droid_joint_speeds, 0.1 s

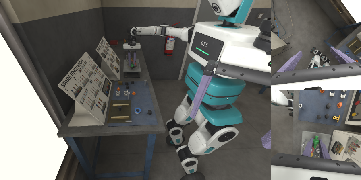R joints 75 73 -72 99 -94 94 -60, 434 -424 115, 0 0 -100, 100 -8 0, 27. L joints 155 78 -119 116 -62 115 -89, 306 378 323, 0 0 -100, 76 -65 0, 128. Torso joints 374. Base. Camera 532 523 542, -11 -80 -59, -99 13 1

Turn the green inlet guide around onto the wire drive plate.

[-0.04, 0.02, -0.01, 0.01, -0.02, -0.05, -0.01, 0.85, 0.00, 0.00, 0.00, 0.00, 0.00, 0.00, 0.00, 0.00, 0.000, 0.000, 0.000, 0.00]
